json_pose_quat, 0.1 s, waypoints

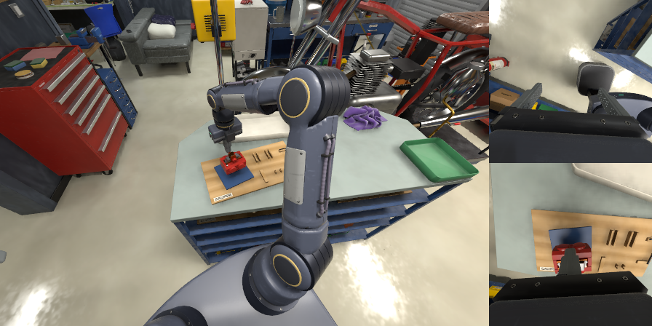R 501 -231 133, 0 -1 -100, -1 -100 1, 0. L 335 379 286, 0 0 -100, 0 -100 0, 110. Base. Head -30 51. Camera 37 -38 658, 54 -32 -78, -50 -87 0
{"right": {"position": [0.501, -0.231, 0.133], "rotation": [0.004, 1.000, -0.007, -0.001], "gripper": 0.000}, "left": {"position": [0.335, 0.379, 0.286], "rotation": [0.000, 1.000, 0.000, -0.001], "gripper": 0.110}, "base": [0.000, 0.000, 0.000], "head": [-0.525, 0.889]}

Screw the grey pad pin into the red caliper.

{"right": {"position": [0.502, -0.223, 0.133], "rotation": [0.002, 1.000, -0.008, -0.003]}, "left": {"position": [0.336, 0.380, 0.286]}, "base": [0.000, 0.000, 0.001], "head": [-0.517, 0.889]}
